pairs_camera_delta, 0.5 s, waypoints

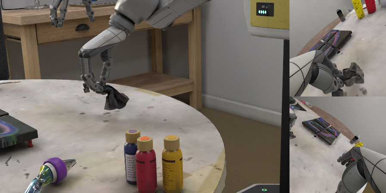R -211 -235 1440, 5 96 26, -78 20 -59, 104, tips 9 -10 133, 25 112 135, 7 113 135, -11 113 131. L -115 -26 1150, 5 96 26, 94 -13 32, 0, tips 17 -43 134, 26 -56 136, 5 -53 136, -11 -52 131. Camera 357, -5 -96 -26

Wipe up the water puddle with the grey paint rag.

R: position x=+1 y=+0 z=+1 | L: position x=+6 y=+4 z=-19 grip=+1 thumb thumb_x=+3 thumb_y=-27 thumb_z=-12 index index_x=-5 index_y=+17 index_z=-7 middle middle_x=+0 middle_y=+9 middle_z=-5 ring ring_x=+0 ring_y=+0 ring_z=+0
